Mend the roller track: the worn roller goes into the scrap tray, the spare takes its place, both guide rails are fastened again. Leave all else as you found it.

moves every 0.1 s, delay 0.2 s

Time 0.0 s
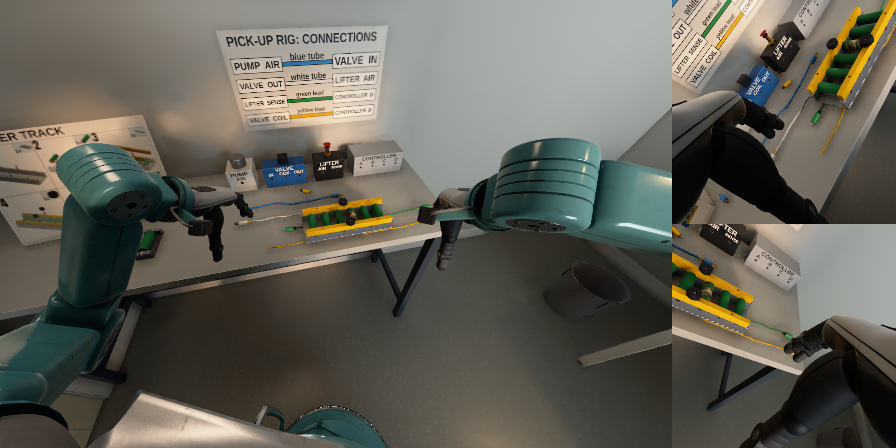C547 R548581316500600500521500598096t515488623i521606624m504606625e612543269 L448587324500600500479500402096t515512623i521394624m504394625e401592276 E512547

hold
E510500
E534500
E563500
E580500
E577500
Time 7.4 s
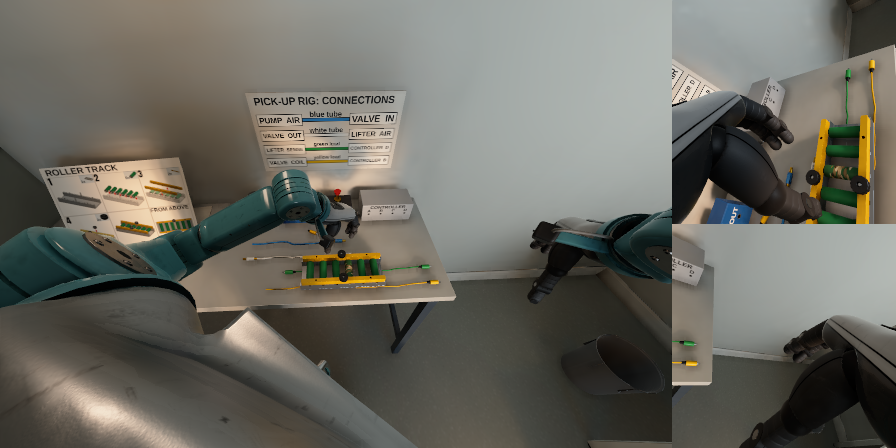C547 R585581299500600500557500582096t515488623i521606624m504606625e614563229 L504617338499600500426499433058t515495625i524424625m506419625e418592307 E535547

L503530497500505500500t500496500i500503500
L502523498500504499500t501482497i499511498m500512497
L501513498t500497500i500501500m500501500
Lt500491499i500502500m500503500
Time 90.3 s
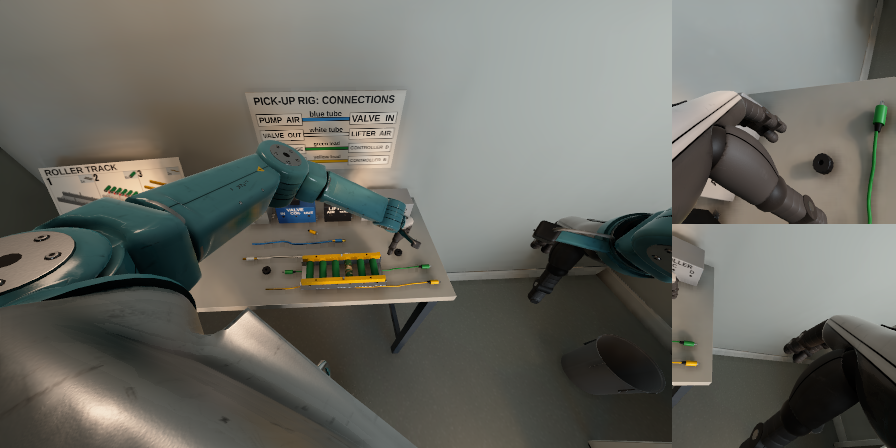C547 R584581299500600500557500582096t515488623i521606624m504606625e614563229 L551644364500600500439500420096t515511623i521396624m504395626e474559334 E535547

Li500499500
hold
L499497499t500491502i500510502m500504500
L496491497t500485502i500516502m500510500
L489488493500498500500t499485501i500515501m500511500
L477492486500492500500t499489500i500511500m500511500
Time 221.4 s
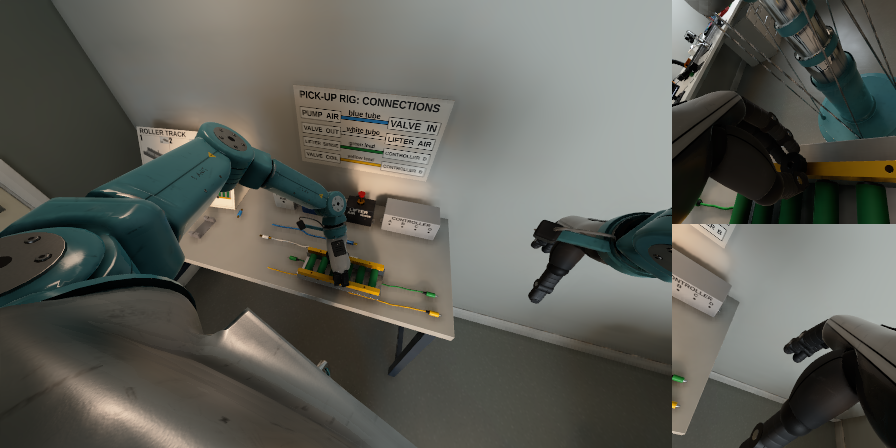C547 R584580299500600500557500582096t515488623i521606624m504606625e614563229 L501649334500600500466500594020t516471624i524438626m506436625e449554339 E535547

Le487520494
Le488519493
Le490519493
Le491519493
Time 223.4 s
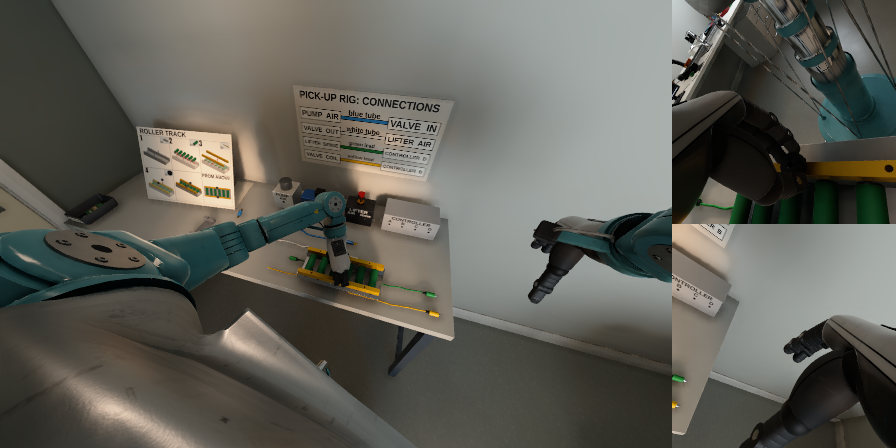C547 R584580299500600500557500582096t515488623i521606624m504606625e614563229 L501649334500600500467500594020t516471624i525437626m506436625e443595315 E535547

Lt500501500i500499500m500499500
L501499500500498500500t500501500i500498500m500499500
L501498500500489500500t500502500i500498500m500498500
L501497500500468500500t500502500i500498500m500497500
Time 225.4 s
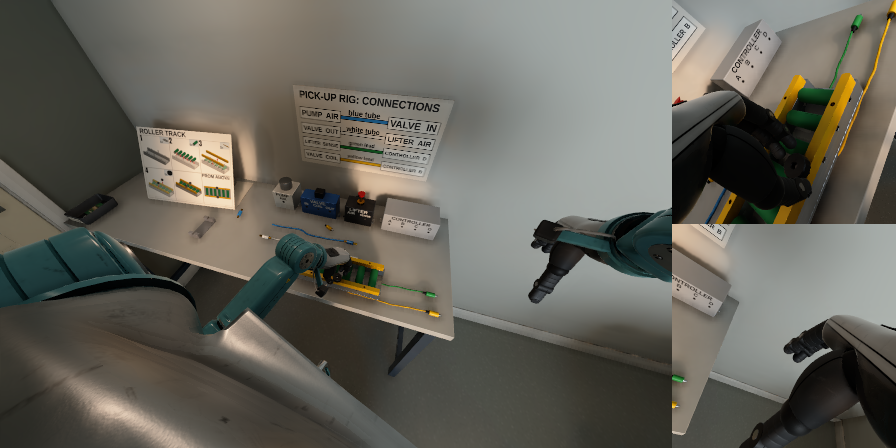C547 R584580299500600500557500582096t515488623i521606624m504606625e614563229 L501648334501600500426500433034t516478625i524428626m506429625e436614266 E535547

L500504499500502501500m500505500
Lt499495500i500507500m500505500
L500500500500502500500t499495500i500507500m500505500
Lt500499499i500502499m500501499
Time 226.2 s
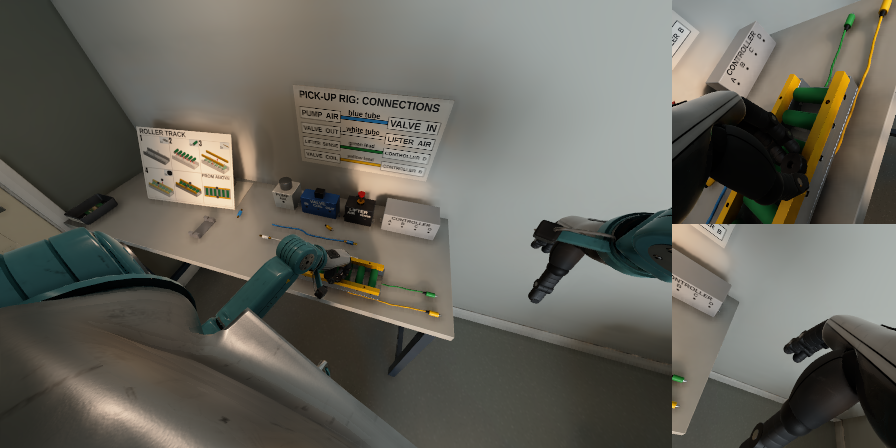C547 R584580299500600500557500582096t515488623i521606624m504606625e614563229 L501649334500600500422500438021t516471624i524436626m506435625e434613268 E535547

L501500500499553500500t501483495m500509497
L500500500499555500500
L500500500499555500500m500508497
L500500500499554500500
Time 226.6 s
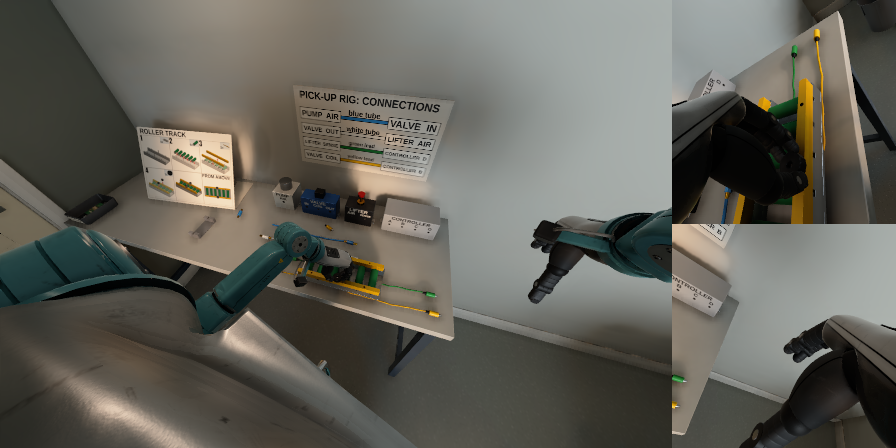C547 R584580299500600500557500582096t515488623i521606624m504606625e615563229 L502649334499600501400499494020t516471624i524437625m506436625e428607289 E535547

L500500500499555500500
L501500500499555500500
L501500499500555500500
L501499499500555500500e536480533
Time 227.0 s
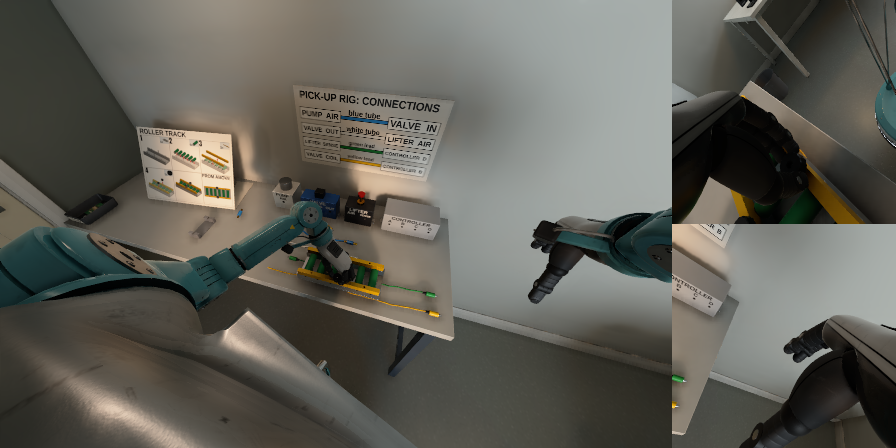C547 R584580299500600500557500582096t515488623i521606624m504606625e614563229 L501649334500600500427500569020t516471624i524437625m507436625e436599308 E535547

L502499499499555501500e533472535
L502500499500555501500e532467533
L501500499500555501500e531467528
L501499499500551501500e528470521
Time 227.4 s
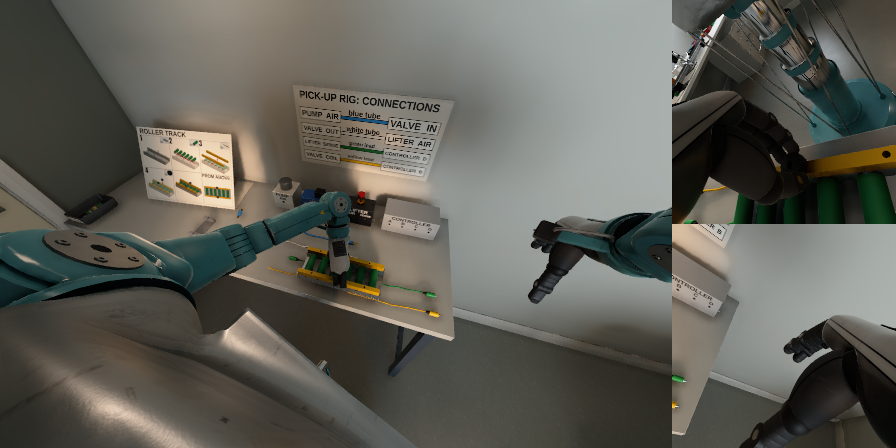C547 R584580299500600500557500582096t515488623i521606624m504606625e614563229 L502649334500600500500500600020t517471624i524437625m507436625e450588322 E535547

L500499499499533501500
hold
L500500499500502500500
Lt499482494m499506498
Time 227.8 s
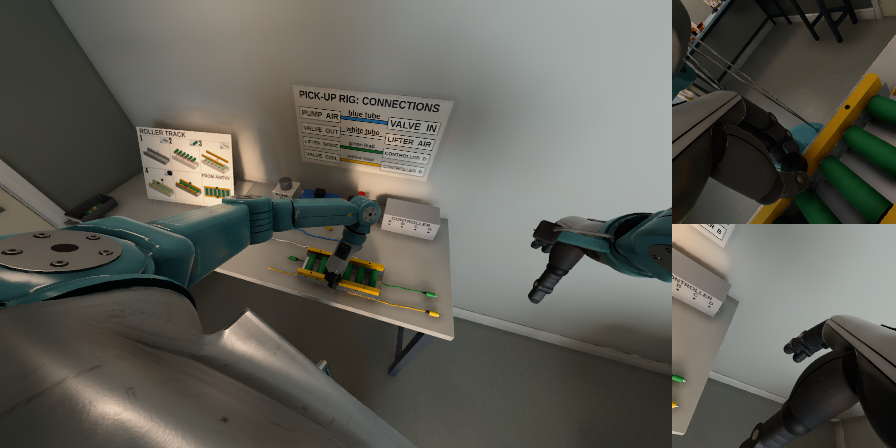C547 R584581299500600500557500582096t515488623i521606624m504606625e614563229 L501649334499600500555500583020t517471624i524437625m507436625e457581328 E535547

Lt499486496i499507498m499505498
Lt500495499i500502499m500502499e500496503
L500499499500499500500t500501500i500499500m501500500
L501499499500498500500t500501500m501499500e499495503
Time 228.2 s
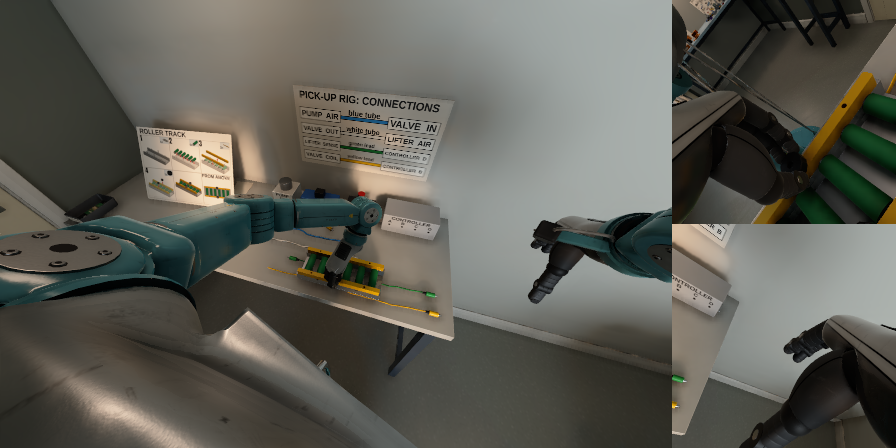C547 R584581299500600500557500582096t515488623i521606624m504606625e614563229 L501649334500600500556500583021t517472624i524437625m506436625e457580328 E535547

L500498499500495500500t500501500i500498500m500498500e498495503
L500497500500477500500t500501500i500497500m500497500
L500497500500457500500t500505500i500493500m500494500
L499498500500448500500t499505499
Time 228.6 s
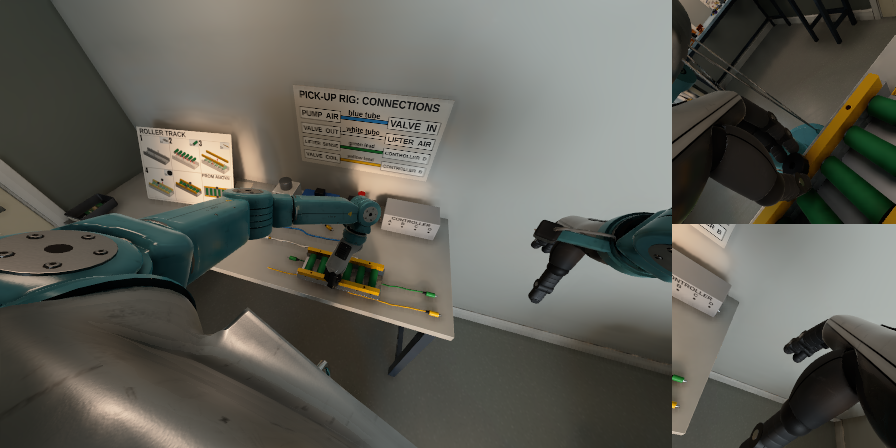C547 R584581299500600500557500582096t515488623i521606624m504606625e614563229 L501648334499600500534500594027t517475625i524434626m507433625e455578329 E535547

L500499500500447499500t498503500
L500500500500446499500t498500500i500499500e453505489
L500500500500446500500t499499500
L499500501501446500500
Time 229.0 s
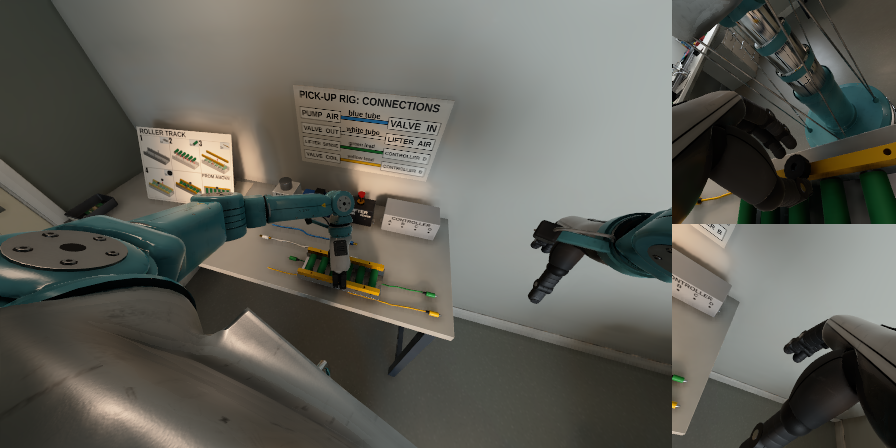C547 R584581299500600500557500582096t515488623i521606624m504606625e614563229 L502648334499600500466500594035t515479624i524429626m507429625e438580327 E535547

L499500501501446499500
L500500500501448499500
L500500499500451499500e467495485
L501499499500460498500e476502483
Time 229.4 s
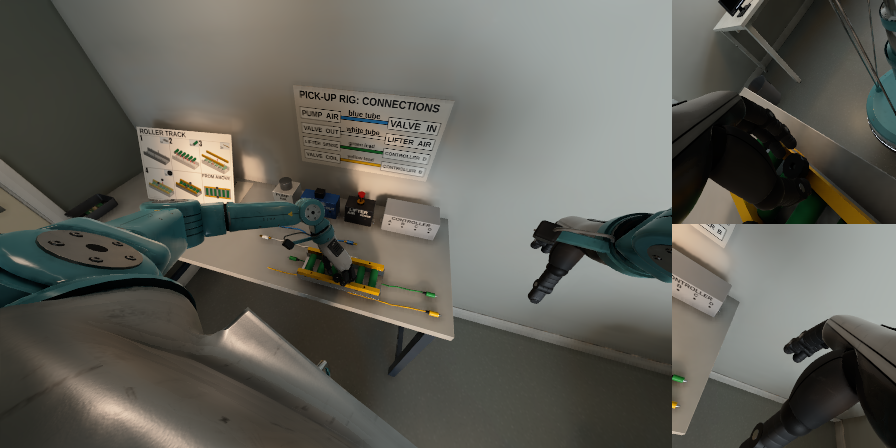C547 R584581299500600500557500582096t515488623i521606624m504606625e615563229 L501648334498600501409498542034t515478624i524429626m507429625e419578321 E535547

L501499499501471498500e485509482
L500500500501476499500e490513481
L502500499500478499500e495527472
L504499499500478499500e505548451
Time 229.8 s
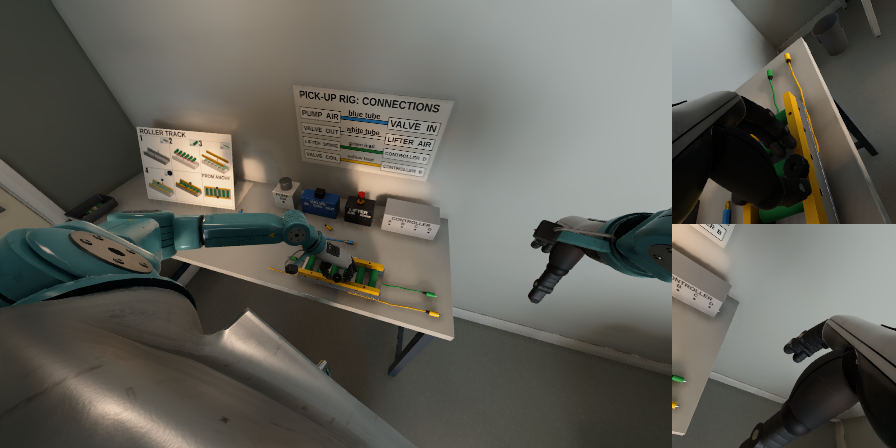C547 R584581299500600500557500582096t515488623i521606624m504606625e614563229 L501648334499600500400499494034t515478624i524429626m507429625e412581313 E535547

L501500500501475500500e520564428
L498502501501471501500e537563416
L497504501500469501500e551551417
L497503500500475501500e547531439
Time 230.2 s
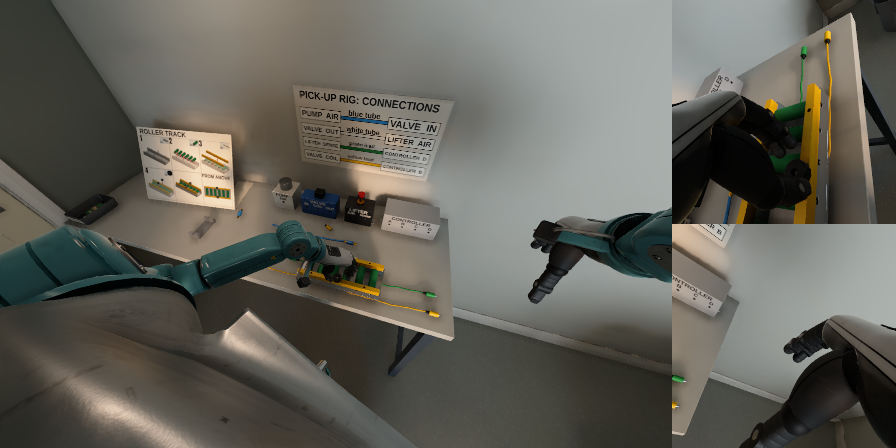C547 R584581299500600500557500582096t515488623i521606624m504606625e615563229 L502648334501600500409501458034t515478624i524429626m507429625e419604287 E535547

L498502499500488502500
L501501499501497501500
L502500500
hold
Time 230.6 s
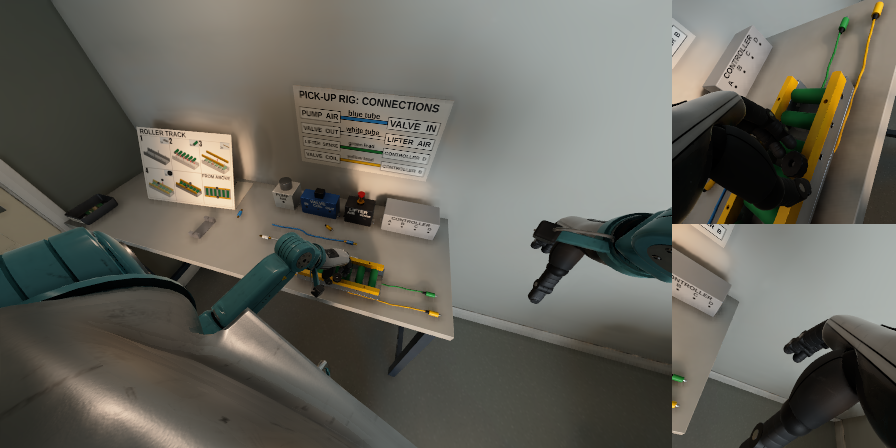C547 R584581299500600500557500582096t515488623i521606624m504606625e614563229 L501649334500600500422500438034t515478624i524429626m507429625e431612271 E535547

L501500500500501500500t500495500i500506500m500504500
L501501500e505502497
L500502500500502500500i500506500m500504500e508503495
Lt500496500i500506500m500504500e507502495
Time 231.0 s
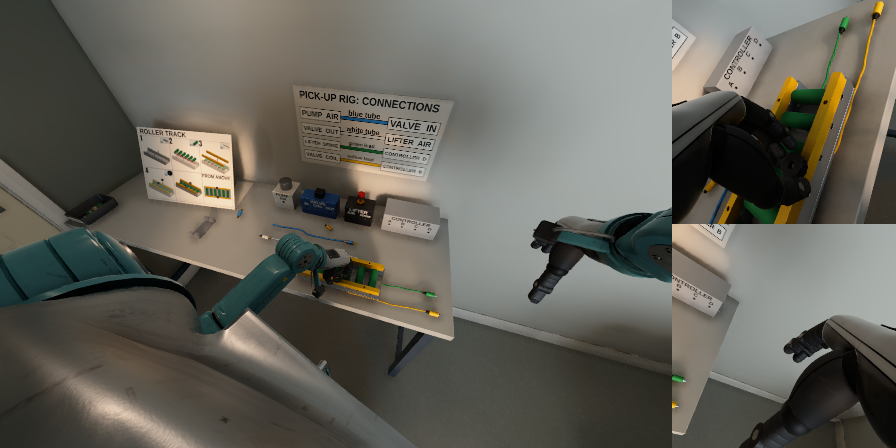C547 R584580299500600500557500582096t515488623i521606624m504606625e614563229 L502649334500600500421500439026t515474624i524434626m507432625e432612270 E535547

L500500500500502500500t500496500i500504500m500504500
L500500500t500501500i500500499m500502500
L500500500500502500500t500494498i499504498m499502499
Lt501487497i499508498m499505498
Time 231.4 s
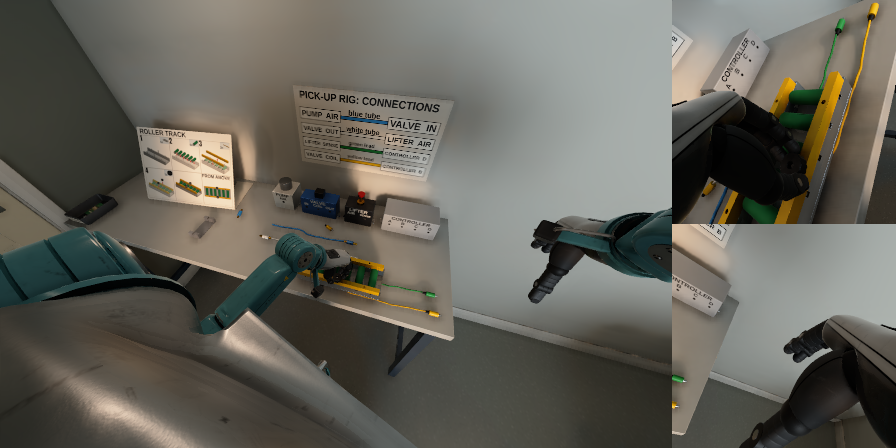C547 R584580299500600500557500582096t515488623i521606624m504606625e614563229 L502649334500600500419500441023t515473625i524436626m507434625e433613269 E535547

L500500500500513500500t501487497e501500507
L500500500500534500500m500505498e492495527
L501500500500548500500i498507498m500505498
L501500500499553500500t501487496i498507498m500506498e484480559
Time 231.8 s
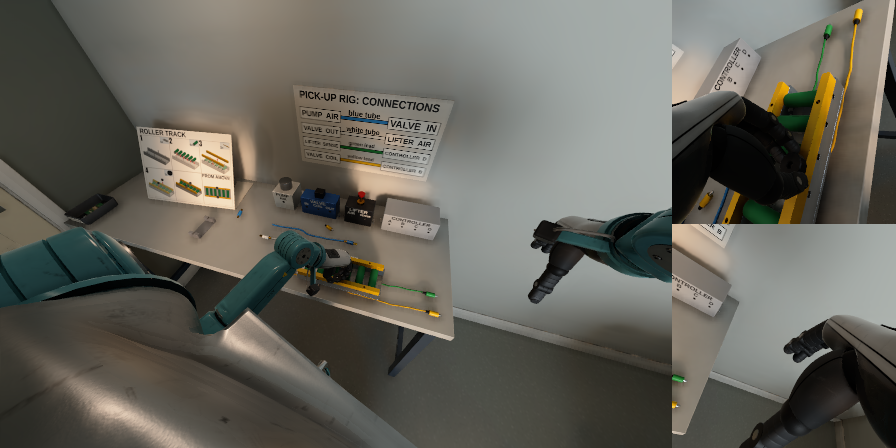C547 R584580299500600500557500582096t515488623i521606624m504606625e614563229 L501649334500600501407500462020t516471624i524438626m506435625e432612274 E535547

L500500500499553500500t501485496i498508498
L500500500499553500500t501482495m500506498
L501500500499553500500t500482494i499509497
L501500500499553500500
